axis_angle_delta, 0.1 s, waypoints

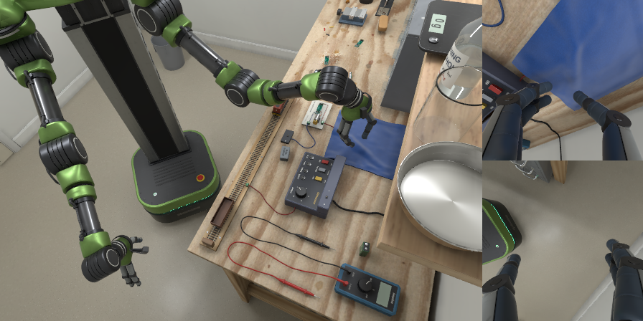R 686 -133 717, 0 0 -100, 97 -26 0, 126, tips 0 -75 146, 12 74 147, -12 74 147. L 655 674 939, 27 7 -96, -1 100 7, 32, tips 0 25 146, 12 -24 147, -12 -24 147. Camera 1125 213 1741, -55 10 -83, 33 94 -11

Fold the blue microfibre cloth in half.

right position: 0.0 0.0 0.0; rotation: -0.59 0.04 0.81 0.7
left position: -1.8 -1.6 -0.5; rotation: 0.08 0.39 -0.92 14.5; gripper: 3.2; thumb: 0.0 0.0 -0.1; index: 0.0 0.0 -0.1; middle: 0.0 -0.1 -0.1
